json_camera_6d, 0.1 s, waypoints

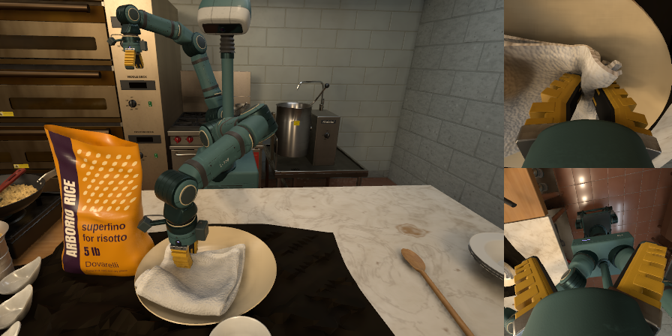R -483 -410 1150, -2 93 36, -8 -36 93, 87. L -158 215 679, 0 87 49, 13 -48 86, 11. Camera 490, 2 -93 -36
{"right": {"position": [-0.483, -0.410, 1.150], "rotation": [-0.997, 0.013, -0.079, -0.078, -0.362, 0.929], "gripper": 0.087}, "left": {"position": [-0.158, 0.215, 0.679], "rotation": [-0.991, -0.061, 0.116, 0.131, -0.485, 0.865], "gripper": 0.011}}

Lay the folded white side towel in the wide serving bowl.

{"right": {"position": [-0.483, -0.410, 1.150], "rotation": [-0.997, 0.013, -0.079, -0.078, -0.362, 0.929], "gripper": 0.087}, "left": {"position": [-0.158, 0.217, 0.680], "rotation": [-0.991, -0.065, 0.117, 0.134, -0.481, 0.866], "gripper": 0.008}}
